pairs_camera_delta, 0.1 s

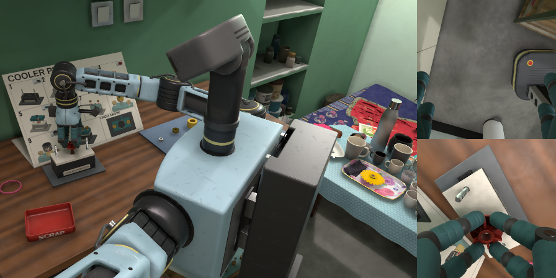R -421 10 1184, -10 83 55, 11 56 -82, 4, tips 20 -9 129, 19 11 129, -19 10 130, -19 -10 130. L -462 282 559, -11 83 55, 44 -45 77, 112, tips 19 66 131, 19 -66 131, -19 -66 131, -19 66 131. Base. Camera 811, 11 -83 -55

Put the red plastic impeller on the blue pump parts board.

R: position x=+4 y=-21 z=-13 grip=-4 thumb thumb_x=-1 thumb_y=+9 thumb_z=-4 index index_x=+0 index_y=-14 index_z=-7 middle middle_x=+0 middle_y=-15 middle_z=-7 ring ring_x=+0 ring_y=+16 ring_z=-8 | L: position x=+0 y=+0 z=+0 | base forward=+0 left=+0 turn_left=+0.0
